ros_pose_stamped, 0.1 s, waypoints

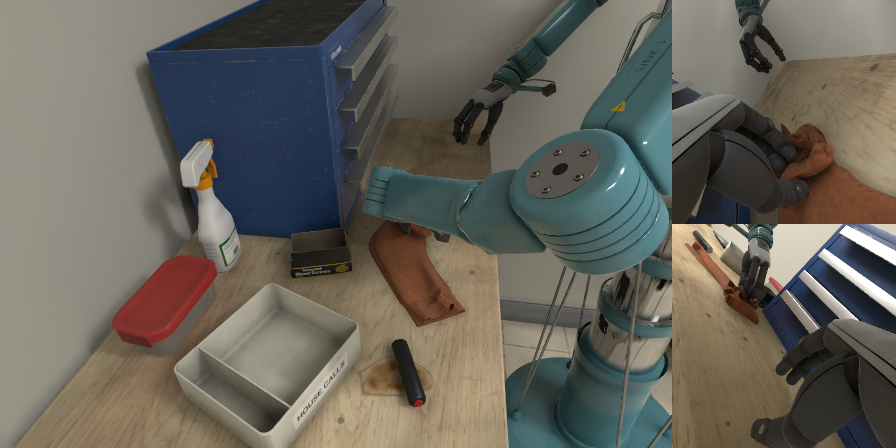R 405 -94 62, 15 36 -92, 36 85 39, 51, tips 15 14 124, 21 79 125, 4 79 125. L 400 232 35, 24 -25 -94, -13 95 -29, 21, tips 15 -29 125, 21 -65 125, 4 -65 126. Base. Camera 95 837 512, 51 -64 -57, -82 -57 -9
right_pose: {position: {x: 0.4050, y: -0.0939, z: 0.0619}, orientation: {x: 0.197, y: 0.960, z: 0.194, w: 0.041}}
right_gripper: {position: 0.0506}
right_thumb: {thumb_x: 0.0152, thumb_y: 0.0138, thumb_z: 0.1239}
right_index: {index_x: 0.0208, index_y: 0.0794, index_z: 0.1254}
right_middle: {middle_x: 0.0040, middle_y: 0.0793, middle_z: 0.1255}
left_pose: {position: {x: 0.4004, y: 0.2325, z: 0.0350}, orientation: {x: -0.084, y: 0.981, z: -0.137, w: 0.112}}
left_gripper: {position: 0.0214}
left_thumb: {thumb_x: 0.0148, thumb_y: -0.0287, thumb_z: 0.1245}
left_index: {index_x: 0.0211, index_y: -0.0651, index_z: 0.1253}
left_middle: {middle_x: 0.0040, middle_y: -0.0651, middle_z: 0.1255}
base: {forward: 0.0000, left: 0.0000, turn_left: 0.000}

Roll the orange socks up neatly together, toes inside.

right_pose: {position: {x: 0.4053, y: -0.0939, z: 0.0619}, orientation: {x: 0.197, y: 0.960, z: 0.194, w: 0.041}}
right_thumb: {thumb_x: 0.0153, thumb_y: 0.0131, thumb_z: 0.1239}
right_index: {index_x: 0.0207, index_y: 0.0793, index_z: 0.1261}
right_middle: {middle_x: 0.0039, middle_y: 0.0795, middle_z: 0.1255}
left_pose: {position: {x: 0.3999, y: 0.2327, z: 0.0362}, orientation: {x: -0.077, y: 0.988, z: -0.075, w: 0.107}}
left_gripper: {position: 0.0221}
left_thumb: {thumb_x: 0.0148, thumb_y: -0.0289, thumb_z: 0.1243}
left_index: {index_x: 0.0210, index_y: -0.0649, index_z: 0.1253}
left_middle: {middle_x: 0.0040, middle_y: -0.0653, middle_z: 0.1253}
base: {forward: 0.0000, left: -0.0001, turn_left: 0.001}
